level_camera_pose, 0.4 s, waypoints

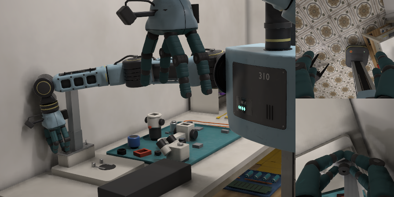R -320 480 1549, 12 99 7, -51 0 86, 0, tips 18 -7 128, 19 5 126, -19 16 131, -19 -19 131. L 35 137 771, 0 100 0, -47 0 88, 112, tips 19 66 131, 19 -66 131, -19 -66 131, -19 66 131. Base. Camera 567, -1 20 98, 100 5 0
R420620637512599507449500586000t500500500i500500500m500500500r500500500 L509534443500600500453500588112t500500500i500500500m500500500r500500500 B500500500

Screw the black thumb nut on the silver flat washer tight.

R420620636510599509440499580011t500490503i500511503m500499498r500504498
